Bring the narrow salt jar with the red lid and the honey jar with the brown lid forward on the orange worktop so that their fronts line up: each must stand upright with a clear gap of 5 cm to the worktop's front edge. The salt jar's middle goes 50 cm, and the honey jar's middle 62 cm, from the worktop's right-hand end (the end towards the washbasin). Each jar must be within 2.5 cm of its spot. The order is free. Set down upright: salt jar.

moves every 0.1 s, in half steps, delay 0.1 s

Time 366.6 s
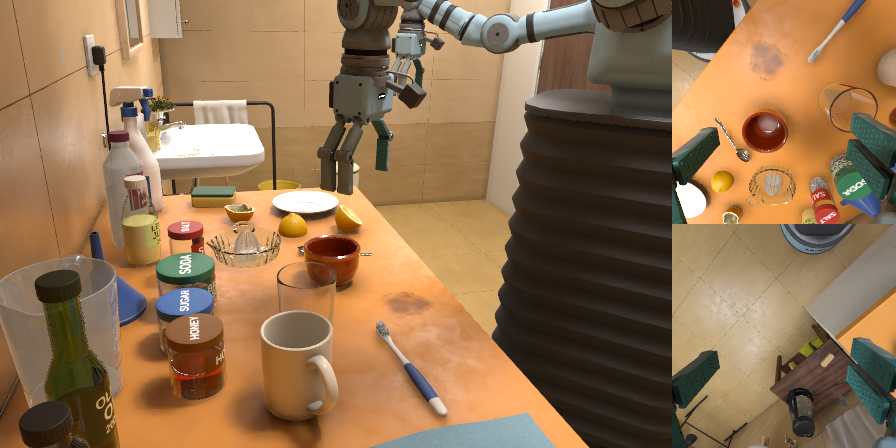C522 R546550607500600500448500415120e595511578 L508556434499600500447500415120e550472400

hold
R500500500
R500504500 L500498500
R500508500e500508500 Le505508496
R500512500e500514500 Le506516493
R502516499e500520500 Le507520495
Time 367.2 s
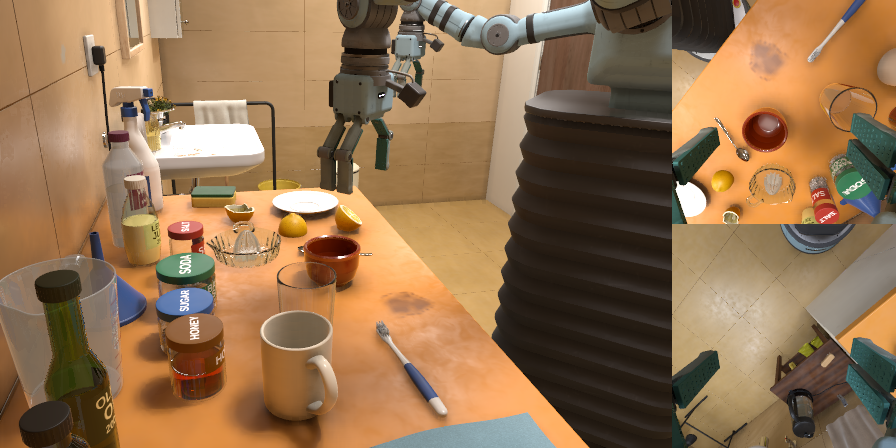C522 R545552607500600500448500415120e595512578 L508556434499600500447500415120e550473399

R500518500e500522500 Le507518495
R500524500e500524500 Le507520495
R500528500e500528500 Le507522495
R500530500e500532500 Le507524497
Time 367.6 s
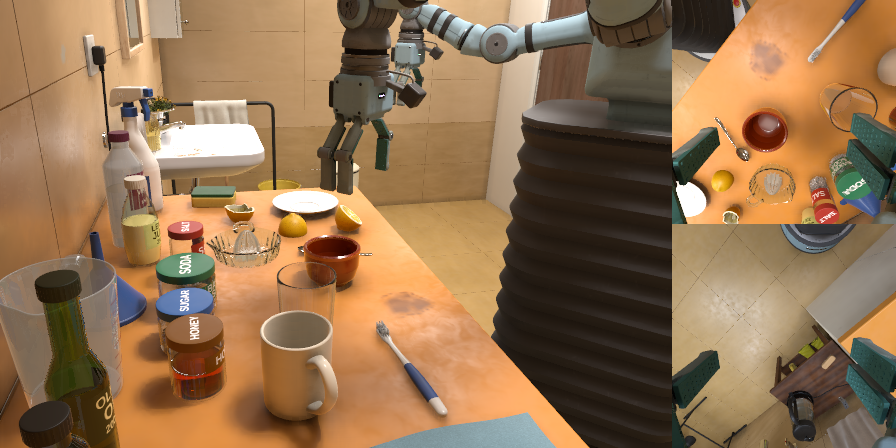C522 R545557607500600500448500415120e595518578 L508556434499600501447500415120e552478398

R500534500e500536500 Le507524497
R500536500e500538500 Le508524499
R500538500e500540500 Le509522501
R502540499e500542500 Le508522503
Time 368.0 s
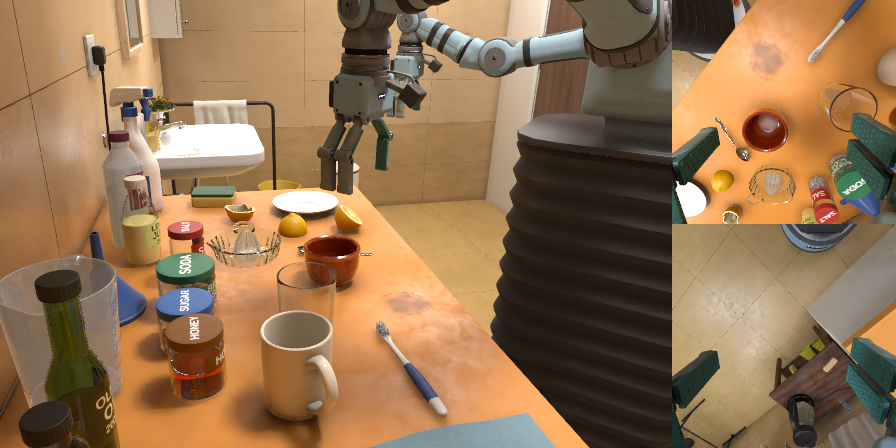C522 R545566607500600500448500415120e595526578 L508556434499600501447500415120e554484398

R503542501e500544500 L502498499e508518503
R501542502e500540500 Le507514506
R500546500e500542500 Le507514508
R500544500e500544500 Le507514508
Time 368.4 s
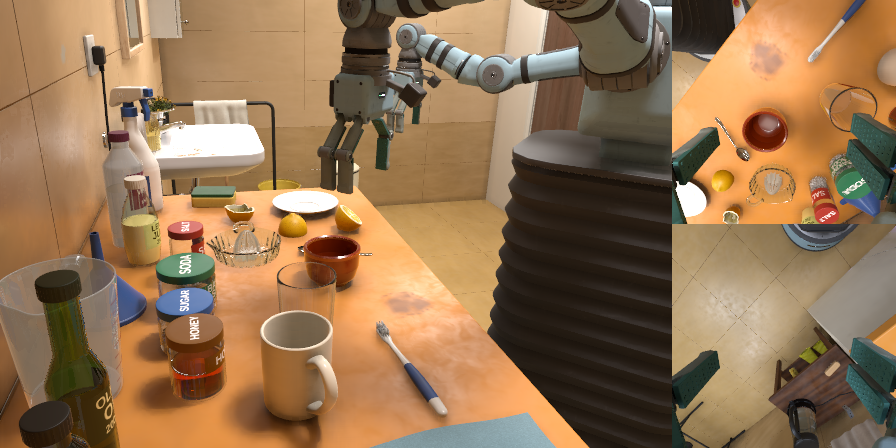C522 R546575607500600500448500415120e595535577 L508555434499600500447500415120e556488398

R500544500e500546500 Le508514510
R500544500e500544500 Le509514511
R500544500e500544500 Le509514511
R500540500e500542500 Le509514511
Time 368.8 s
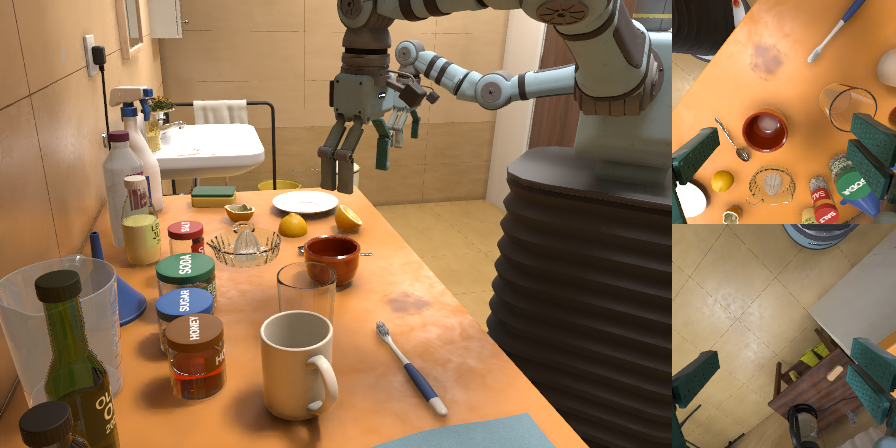C522 R545585607500600500448500415120e595545577 L508555434499600500447500415120e558491400

R502540499e500542500 Le510514513
R502536499e500540500 L500502500e510514513
R500534500e500538500 Le508514514
R500532500e498534501 Le510516513
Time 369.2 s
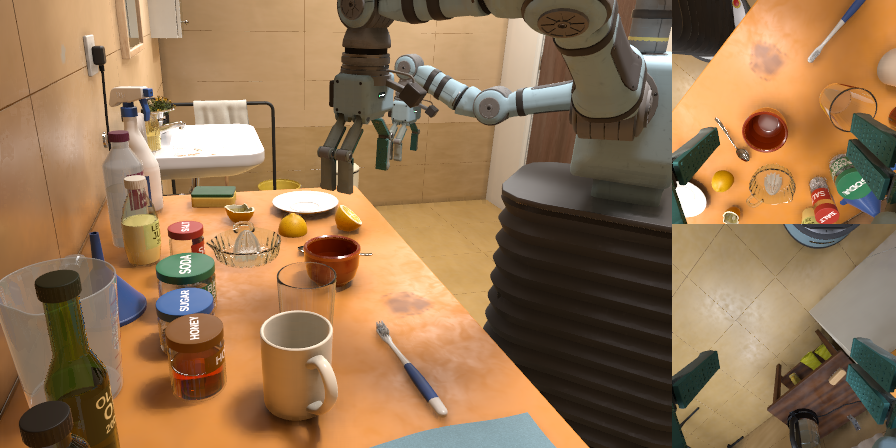C522 R546593607500600500448500415120e595554577 L508556434499600500447500415120e560494403

R500528500e500530500 Le507514512
R501524502e500524500 Le506510508
R501520502e500520500 Le503508507
R500516500e500516500 Le502508506
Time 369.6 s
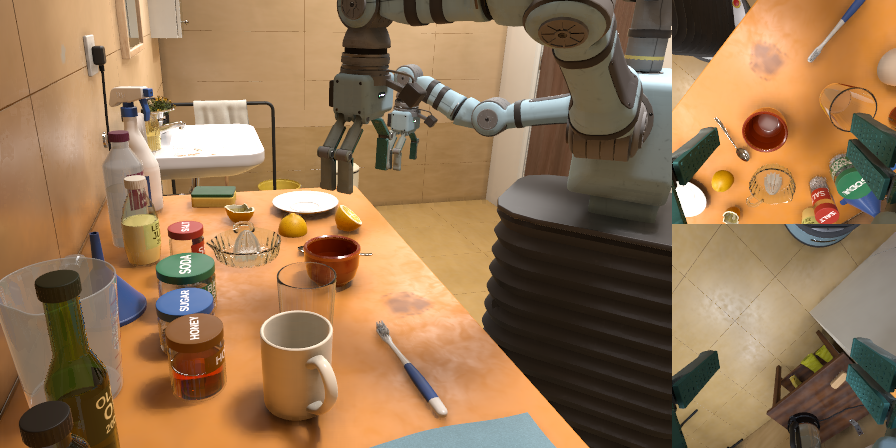C522 R546599607500600500448500415120e595559578 L508555434499600500447500415120e561497405

R500514500e502514499
R500510500 L500502500
hold
hold
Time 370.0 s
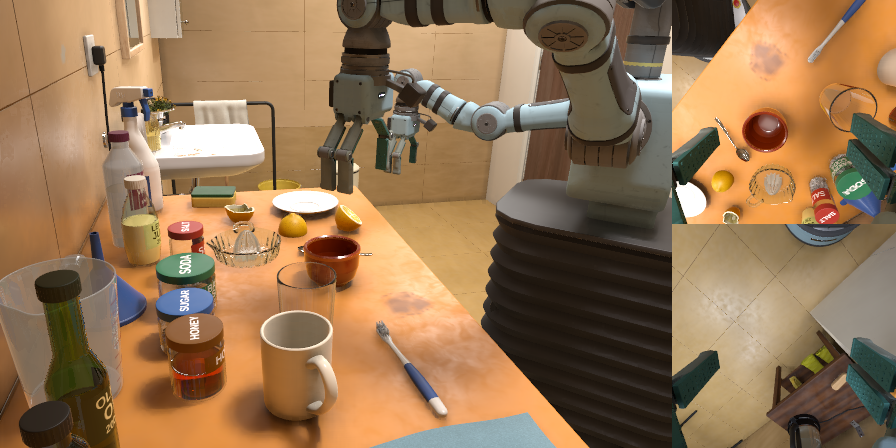C522 R545601607500600500448500415120e595561578 L508556434499600500447500415120e562497406

hold
L500502500
L485506495501490502500
L453518485501468508500
L415532466502444514500
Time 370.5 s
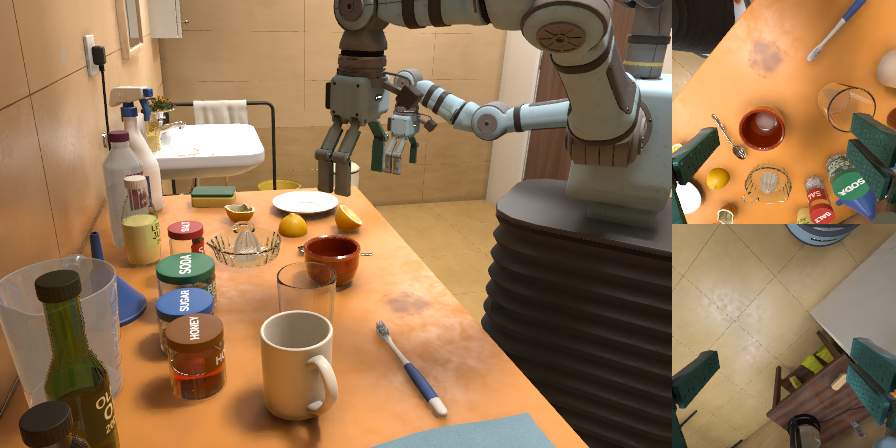C522 R546601607500600500448500415120e595561578 L504557433497600501456500410120e559498407

L383546440500422522500
L365556408494408528500
L366556378489402537500
L377546354484402545500
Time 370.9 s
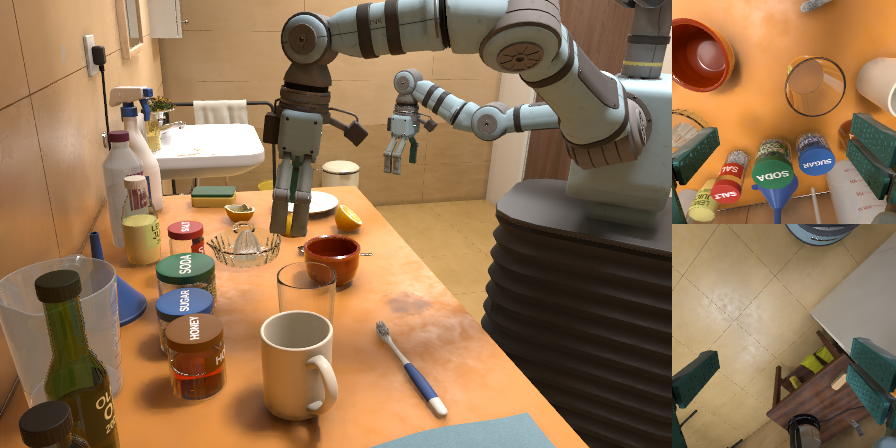C522 R545601607500600500448500415120e595561578 L478568415482598492520496402120e547506413

L400532346478412548500
L427516359478430546500
L450502389479448539500
L469496430485470526500
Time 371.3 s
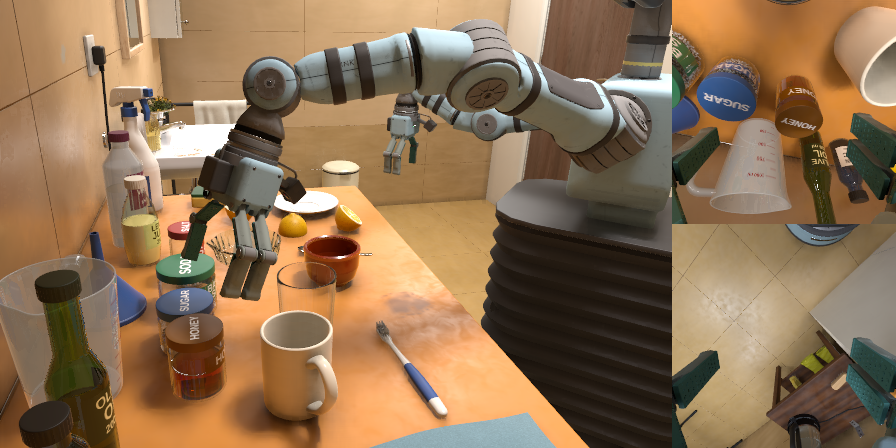C522 R545601607500600500448500415120e595561578 L462573386466588467568499427120e540517416

L485494469490488513500
hold
hold
hold
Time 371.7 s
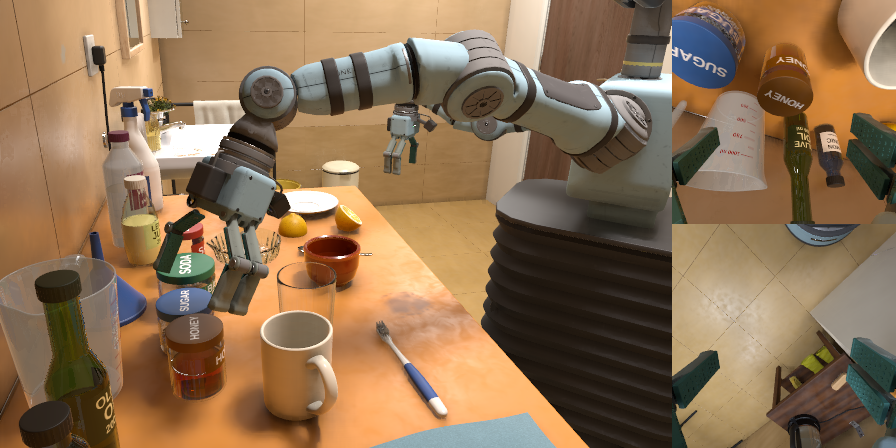C522 R545601607500600500448500415120e595561578 L460573383464585462572500430120e539518416

L499508498500500500463
L499516498
L499518498
L499522498
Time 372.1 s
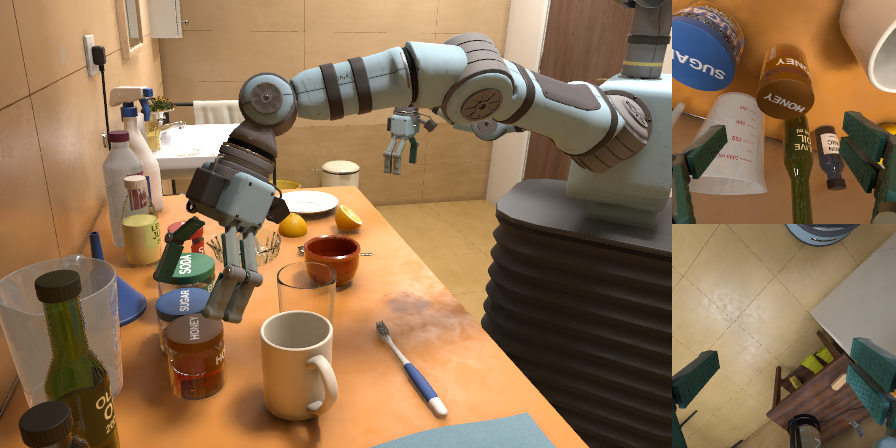C522 R545601607500600500448500415120e595561578 L460575382464585462572499430091e539519416

L499542498502498499500
L499562498
L498564496
L498552496
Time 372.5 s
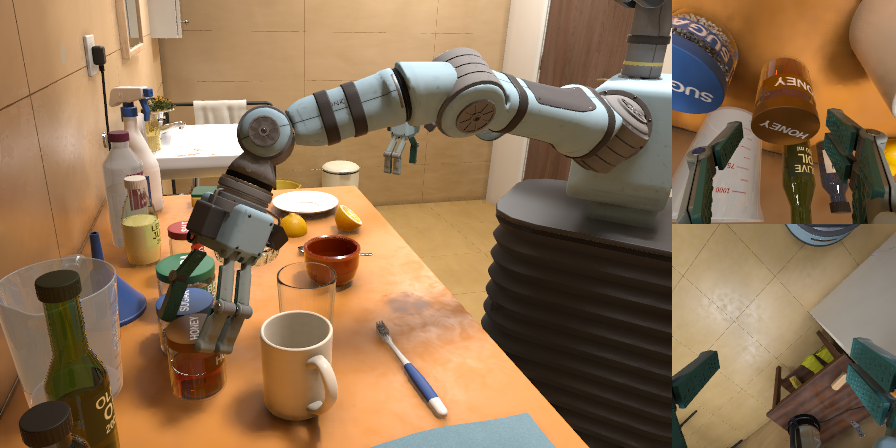C522 R545601607500600500448500415120e595561578 L460587382465585462573499431083e537525417

L498536496
L499522498
L500512500
hold
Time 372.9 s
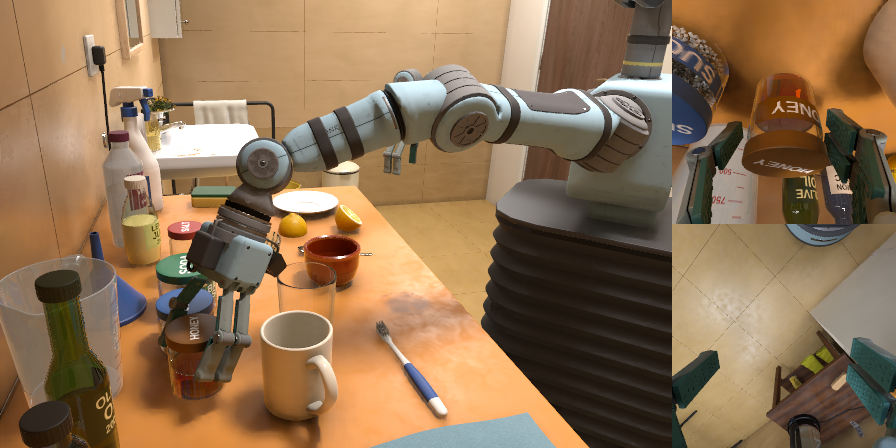C522 R545601607500600500448500415120e595561578 L459593381464585462572500431083e535528418

hold
L502498499500500500460
hold
L500500500
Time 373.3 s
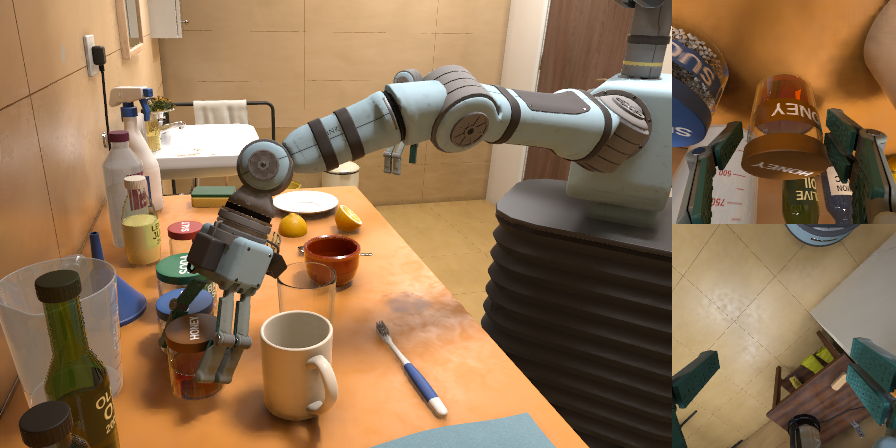C522 R545601607500600500448500415120e595561578 L460593381464585462572500431075e535528418

hold
hold
hold
L500498500
L500488500
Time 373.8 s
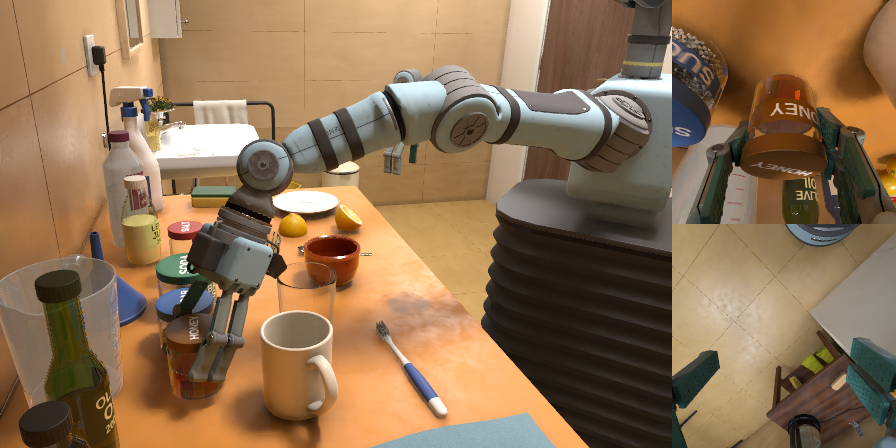C522 R545601607500600500448500415120e595561578 L459593381464585462572500431061e535528418

L502474499
L503458501
L503452503
L503466501500500500500
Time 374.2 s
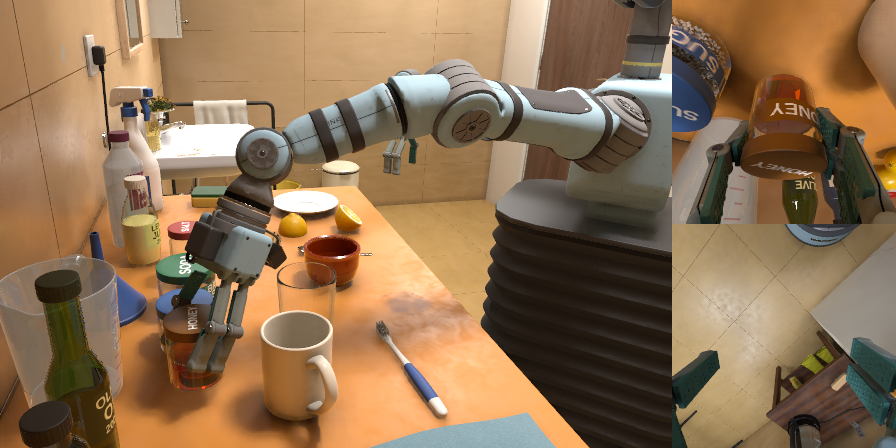C522 R545601607500600500448500415120e595561578 L459587381464586462572500431061e537524417

hold
L500498500
hold
hold
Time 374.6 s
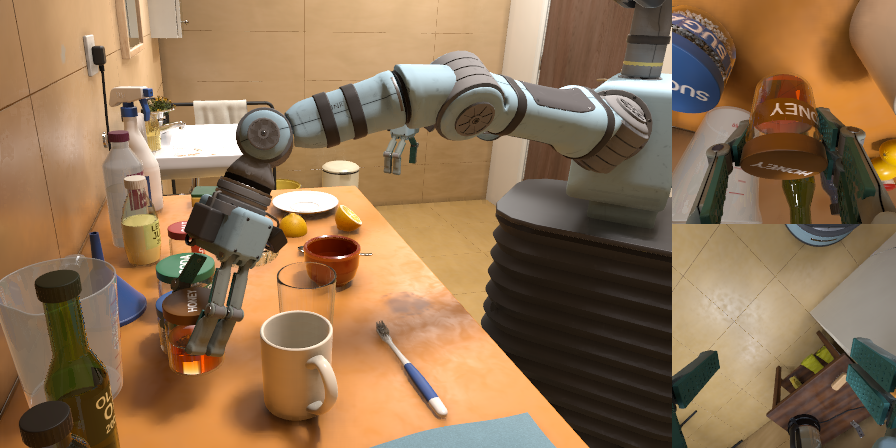C522 R545601607500600500448500415120e595561578 L460584381464586462572500431061e537524417

hold
hold
L503496501
L503496501
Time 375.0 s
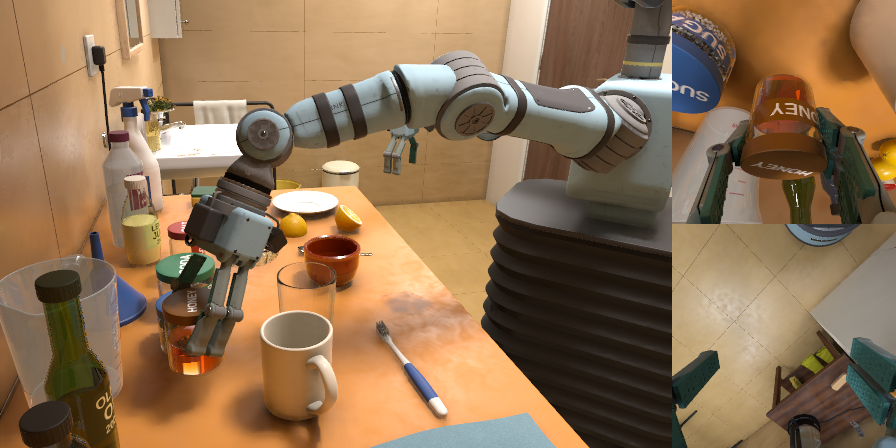C522 R545601607500600500448500415120e595561578 L460584381464586462572500431061e537524417

hold
hold
L509476511500494500500
L520452522500490500500
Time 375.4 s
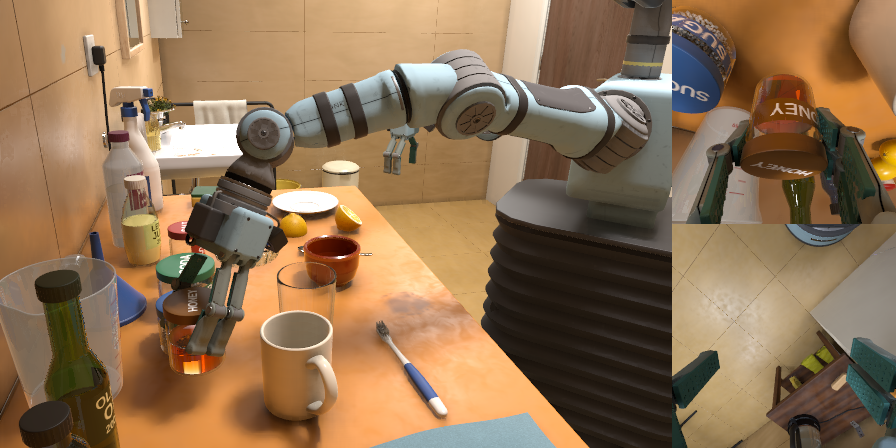C522 R545601607500600500448500415120e595561578 L460583381465586462573500431061e538522416

R503500501 L536430535502484499500
L548418543502480499500
L561420549499476498500
L571428553499476498500
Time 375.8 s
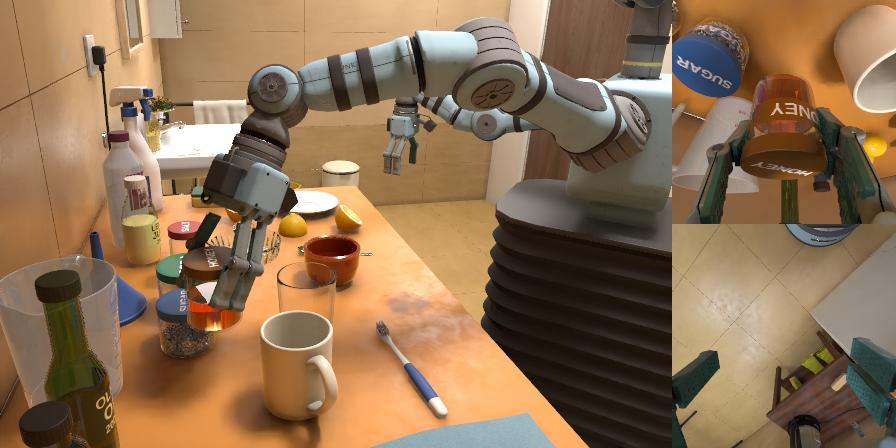C522 R545601607500600500448500415120e595561578 L468568389468585458580501441061e546510412

L581442555501476497500
L588460557502476495500
L593478557502478495500
L598490559501480497500
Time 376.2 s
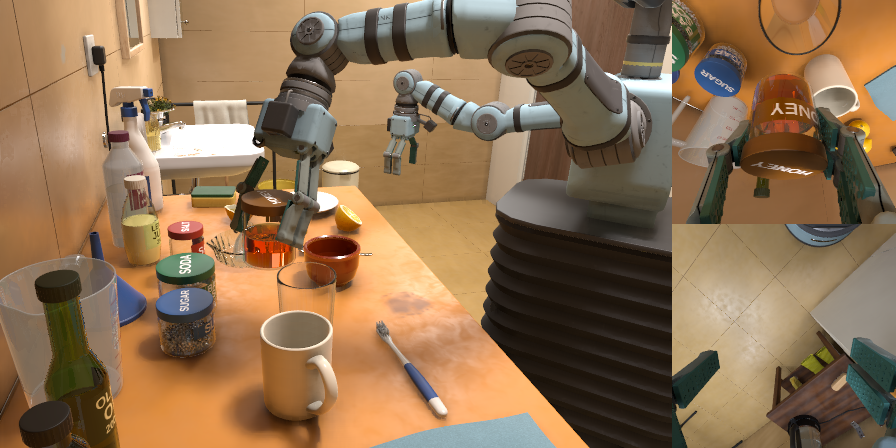C522 R545601607500600500448500415120e595561578 L485557401475585453589501455061e555503407

L599506557503482497500
L597522553502482495500
L594534550502484495500
L590544550502486495500
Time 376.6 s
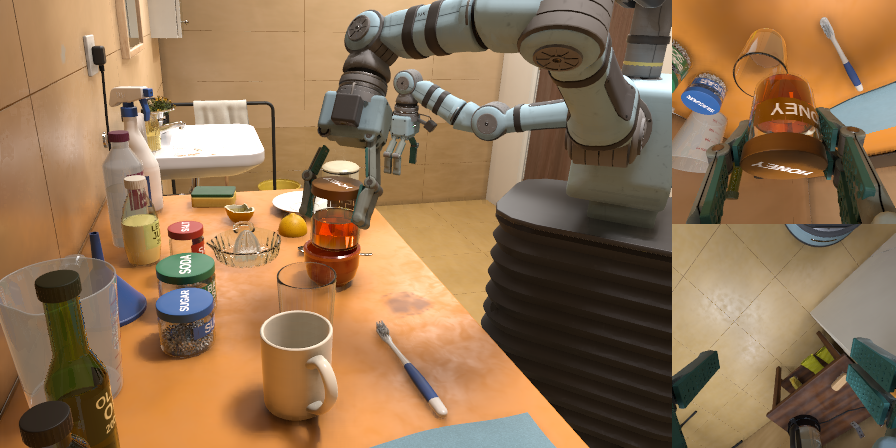C522 R546601607500600500448500415120e595561578 L505560414481585451594502466061e561502402

L582556548502490495500
L580566547502492495500
L570576545502494495500
L558582541503494497500
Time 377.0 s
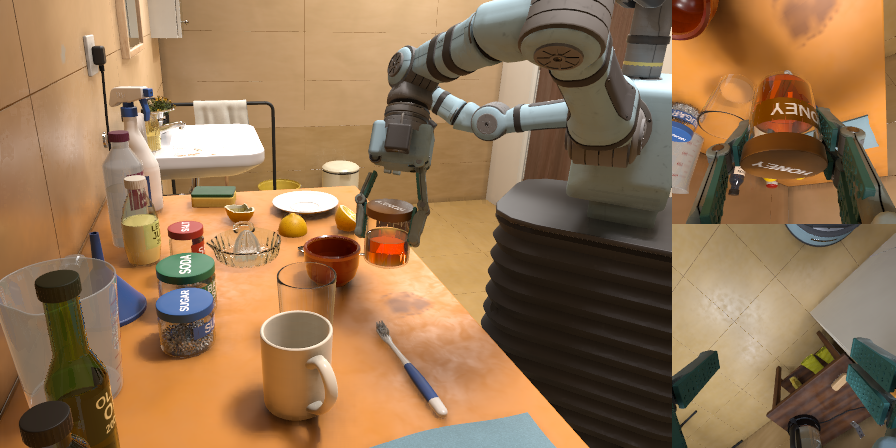C522 R545601607500600500448500415120e595561578 L522573424484585449596501472061e558501406

L540574529
L525560518
L512546508
L503534503
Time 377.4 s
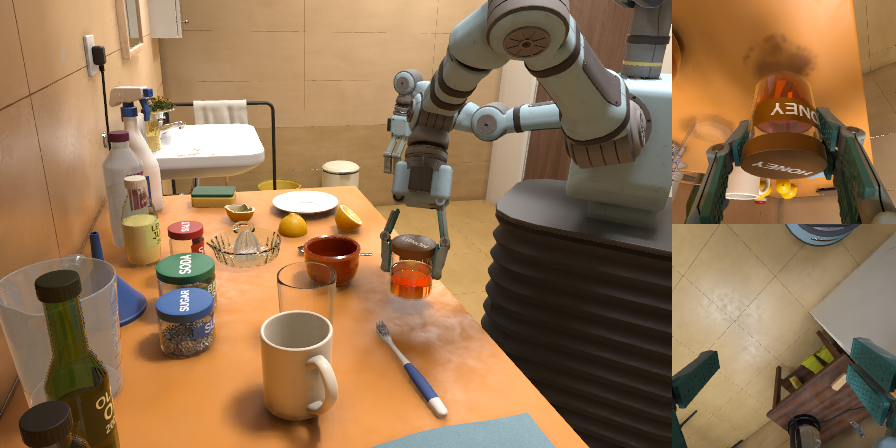C522 R545601607500600500448500415120e595561578 L530588429486585449597500474061e550501414

L501520502
L503512501
hold
hold
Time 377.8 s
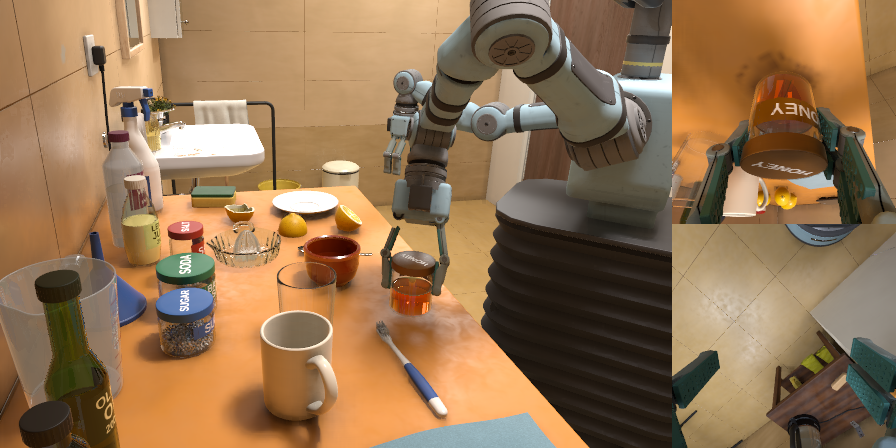C522 R545601607500600500448500415120e595561578 L530592429486585450597500474061e549503415

hold
hold
L500498500
hold
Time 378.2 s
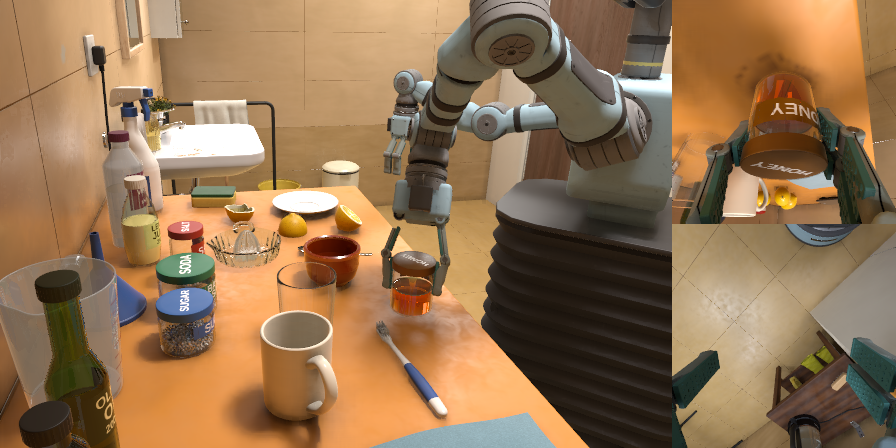C522 R546601607500600500448500415120e595561578 L530592429487586450597500474061e549503415

hold
hold
L500500500500500500521
hold
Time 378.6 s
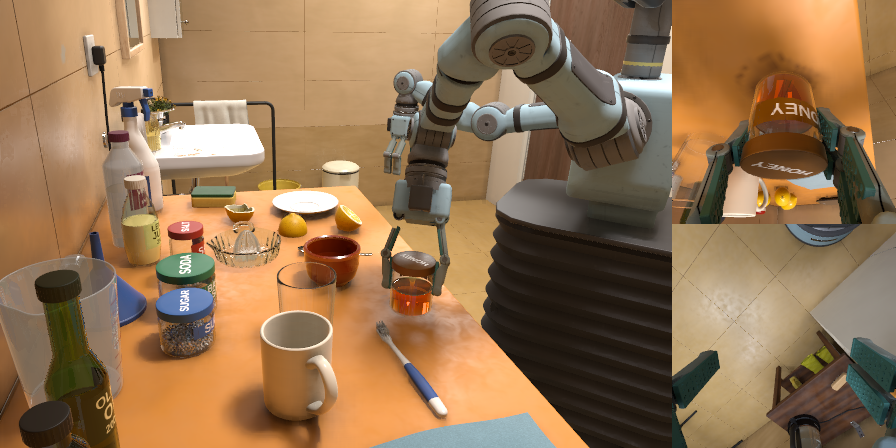C522 R545601607500600500448500415120e595561578 L530592429487586450597500474061e549503415

hold
hold
hold
hold
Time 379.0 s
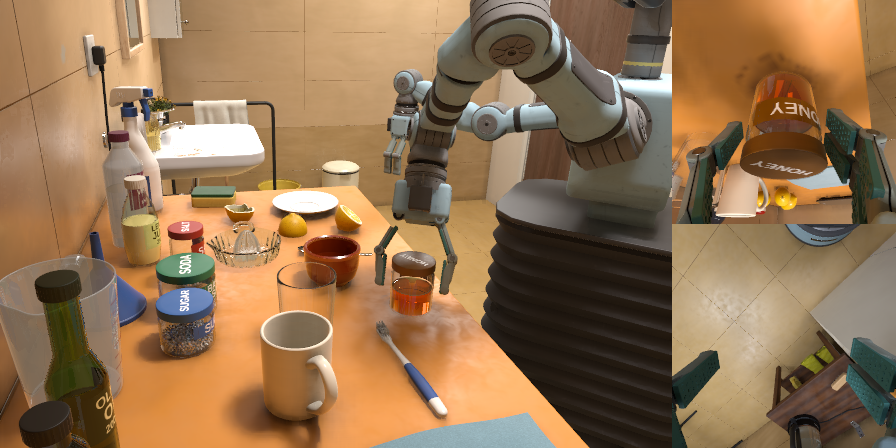C522 R546601607500600500448500415120e595561578 L530593429487586450597500474083e549503415

L502496499
L500484500
L500468500
L497454499
L495444498
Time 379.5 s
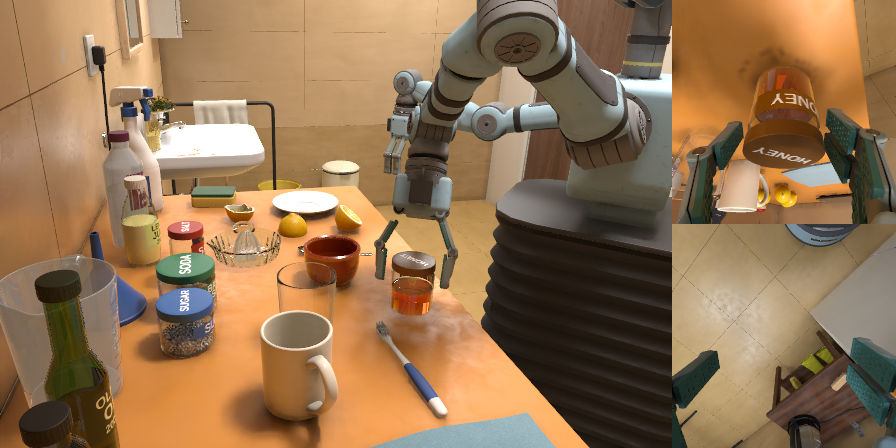C522 R545601607500600500448500415120e595561578 L530588429487586451597500474083e552500412

L488430496503498501500
L482432492505496502496
L475452486507494501500
L474476485506494500500
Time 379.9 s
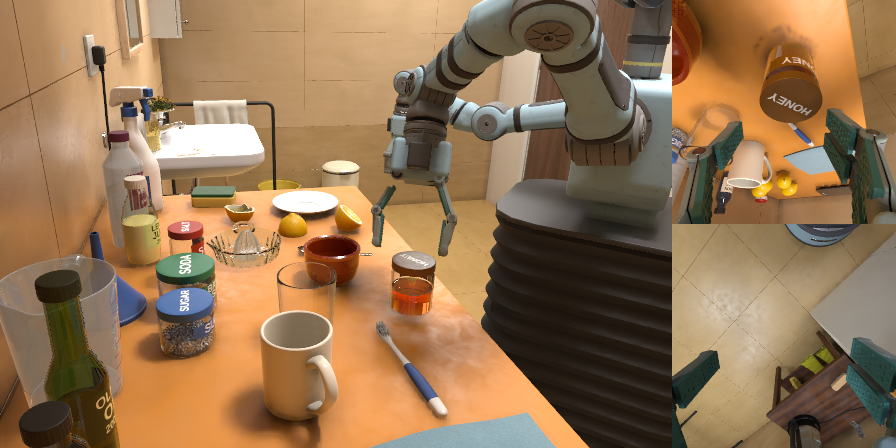C522 R546601607500600499448499415120e595561578 L527574428487588454597502476079e560499406

L485492491
hold
hold
hold
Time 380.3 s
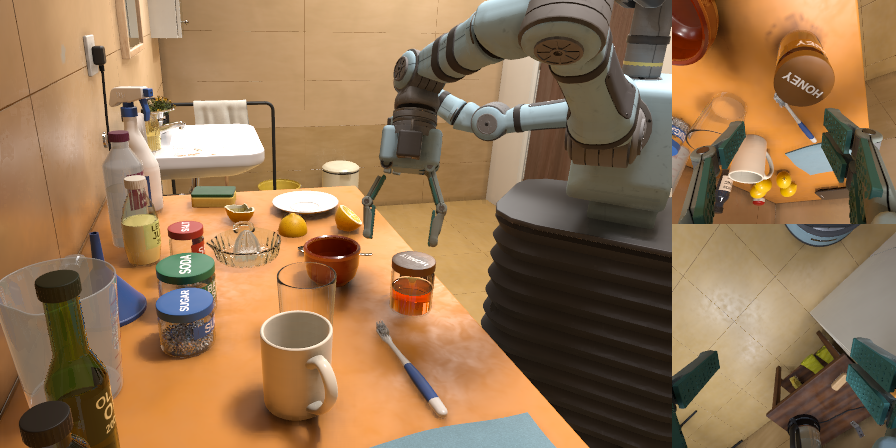C522 R545601607500600500448500415120e595561578 L524572426488589455597502478079e560500404

hold
hold
hold
hold
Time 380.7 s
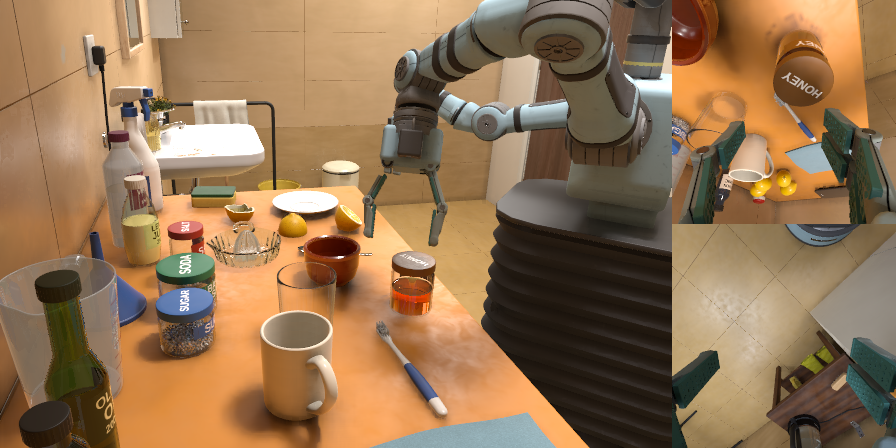C522 R546601607500600500448500415120e595561578 L524572426488588455597502478079e560500404

hold
L497500499
L497500499
hold
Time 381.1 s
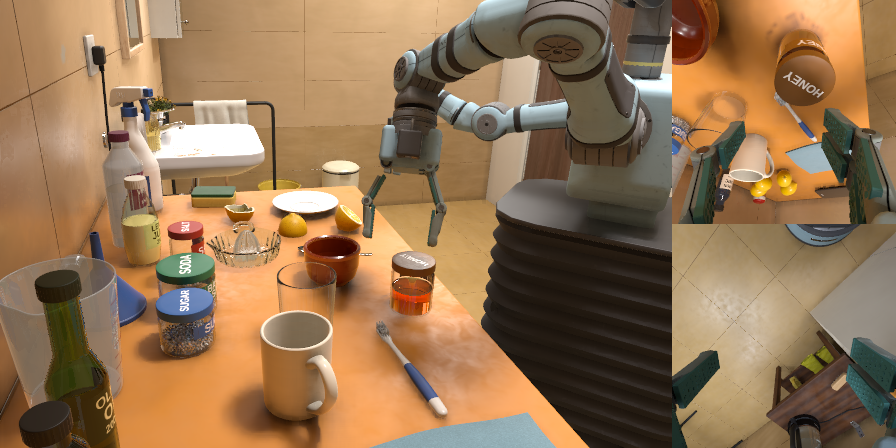C522 R546601607500600500448500415120e595561578 L523572426488588455597502478079e560500404

hold
L498498501503498501500
L486496503507496506500
L461490505517492515500
L431480505530484526500
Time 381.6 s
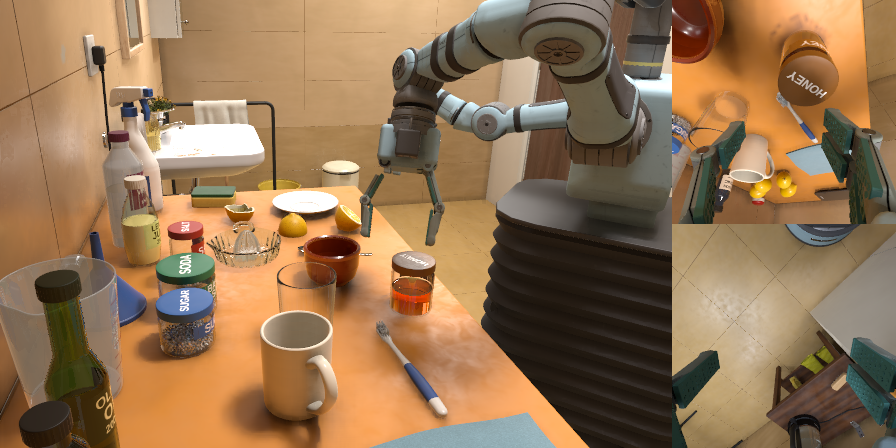C522 R546601607500600500448500415120e595561578 L521571427486590458598506480079e560502402

L403468501543476536500
L386458491554468543500
L372452479562462546500
L369458470568458544500
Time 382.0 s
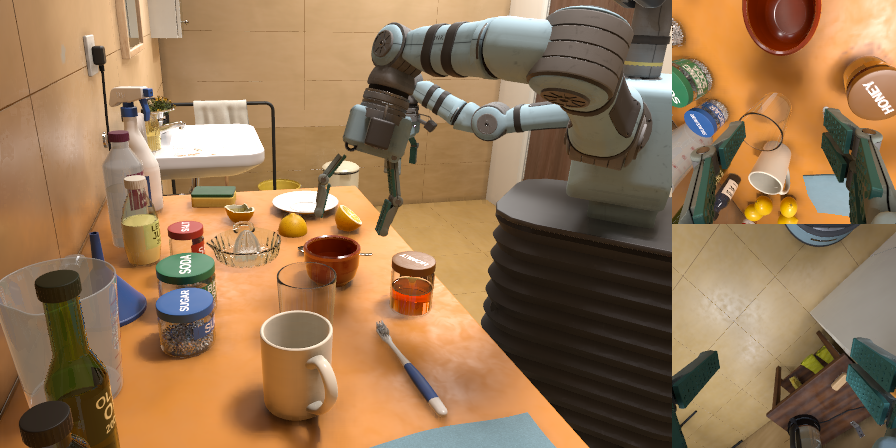C522 R546601607500600500448499415120e595561578 L500564426468594487594533507079e561519392

L372472466572454538500e466644490
L378494476570456529500e447644519
L383514498568460518500e435624548
L396528525559468508500e435590568
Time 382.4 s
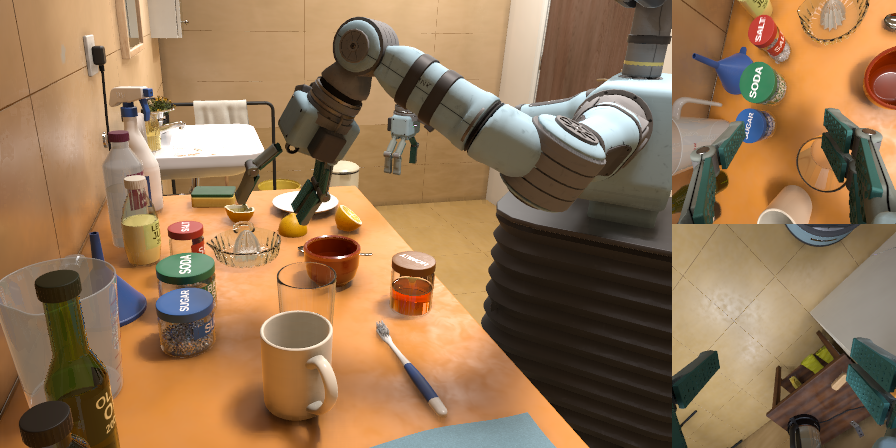C522 R546601606500600500448500415120e595561578 L475560420448582522577534555079e551547395

L409532552553476502500
L427530569540484499500
L447522571531492496500
L466514559520496496500
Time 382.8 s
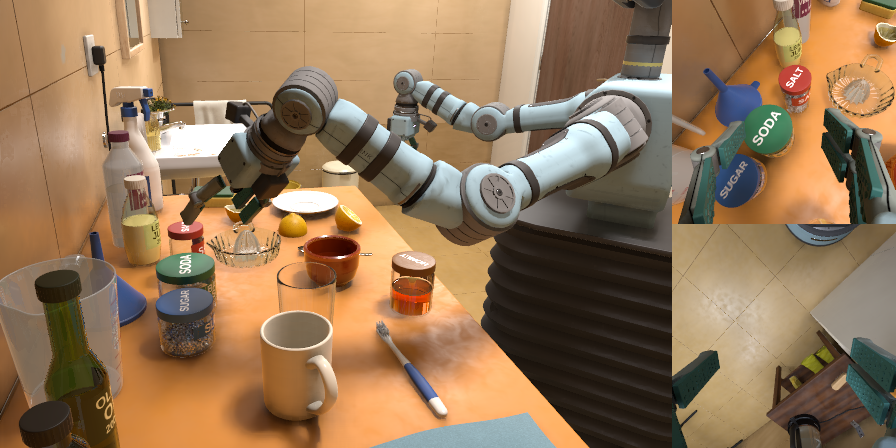C522 R545601607500600500448500415120e595561578 L457567432446571544568507573079e539557412

L481508538511496500500
L492502516
L497500503501500502500
hold
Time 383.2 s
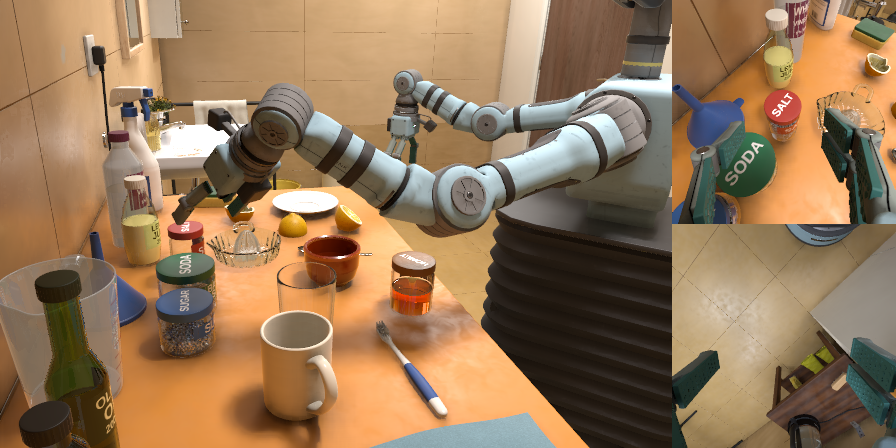C522 R545601607500600500448500415120e595561578 L453569439446569549567500574079e537557416

L500500500500500500500
L499502503
L486520514
L470542527
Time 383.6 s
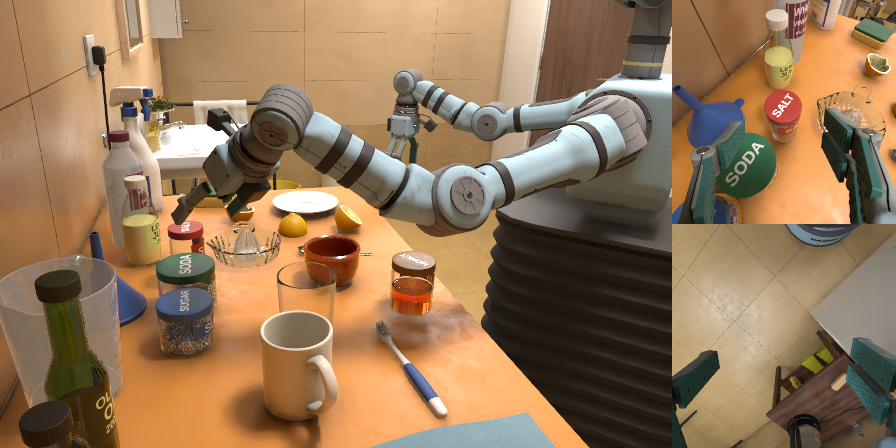C522 R545601607500600500448500415120e595561578 L453570439446569549567500574079e536558417

L457560537501500502500
L451568539
L457558533
L469546526
